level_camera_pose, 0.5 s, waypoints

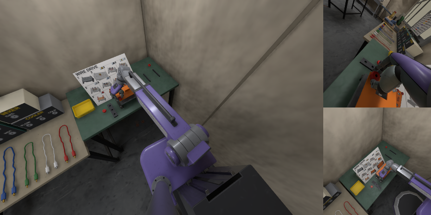R -332 702 499, 1 100 -1, -83 0 -55, 20, tips 15 31 121, 25 65 123, 6 67 123, -8 30 75, -17 31 66. Base. Camera 826, 0 86 50, 100 0 0
R417675375501600499417500445020t500500500i500500500m500500500r500500500l500500500 B500500500

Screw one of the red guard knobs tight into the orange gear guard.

R417675375501600500400501494005t504529487i497483495m499484493r500498493l501500492
